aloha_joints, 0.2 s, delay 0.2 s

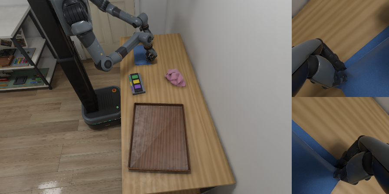R joints 10 20 -35 99 13 -82 42, 484 -117 35, -37 5 -93, 93 -2 -37, 0, tips 16 38 124, 24 50 125, 6 50 124, -14 43 56. L joints 28 30 -52 93 32 -72 40, 517 82 34, -37 5 -93, -90 25 37, 0, tips 16 -37 124, 24 -51 125, 6 -48 125, -14 -43 56. Torso joints 766. Base. Camera 209 -1118 953, 14 57 -81, 97 -25 -1
[0.483, 0.531, -0.911, 1.623, 0.566, -1.264, 0.703, 0.00, 0.016, -0.037, 0.124, 0.024, -0.051, 0.125, 0.006, -0.048, 0.125, -0.014, -0.043, 0.056, 0.174, 0.345, -0.615, 1.735, 0.235, -1.439, 0.739, 0.00, 0.016, 0.038, 0.124, 0.024, 0.050, 0.125, 0.006, 0.050, 0.124, -0.014, 0.043, 0.056, 0.766, 0.000, 0.000, 0.000]

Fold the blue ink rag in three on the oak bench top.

[0.482, 0.532, -0.910, 1.624, 0.566, -1.263, 0.702, 0.16, 0.017, -0.025, 0.123, 0.026, -0.071, 0.126, 0.006, -0.069, 0.126, -0.014, -0.041, 0.063, 0.174, 0.346, -0.615, 1.736, 0.235, -1.439, 0.738, 0.14, 0.017, 0.026, 0.123, 0.025, 0.068, 0.126, 0.006, 0.069, 0.125, -0.014, 0.040, 0.063, 0.766, 0.000, 0.000, 0.000]
